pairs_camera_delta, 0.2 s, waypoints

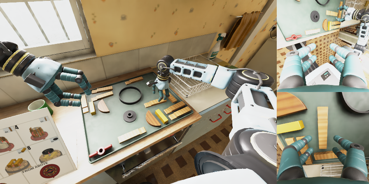R 131 19 685, 0 70 71, -34 -67 66, 53, tips 19 -35 131, 19 35 131, -19 35 131, -19 -35 131. L -175 6 341, 62 49 61, 71 -68 -18, 34, tips 19 25 131, 19 -25 131, -19 -25 131, -19 25 131. Base. Head -26 45. Camera 1487, 0 -71 -71

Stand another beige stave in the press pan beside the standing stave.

R: position x=+0 y=+3 z=+3 grip=+1 thumb thumb_x=+0 thumb_y=-1 thumb_z=+0 index index_x=+0 index_y=+0 index_z=+0 middle middle_x=+0 middle_y=+0 middle_z=+0 ring ring_x=+0 ring_y=+0 ring_z=+0 | L: position x=+0 y=+0 z=+0 grip=-1 thumb thumb_x=+0 thumb_y=-1 thumb_z=+0 index index_x=+0 index_y=+0 index_z=+0 middle middle_x=+0 middle_y=+1 middle_z=+0 ring ring_x=+0 ring_y=+0 ring_z=+0 | head pan=+0.1 tilt=+0.0
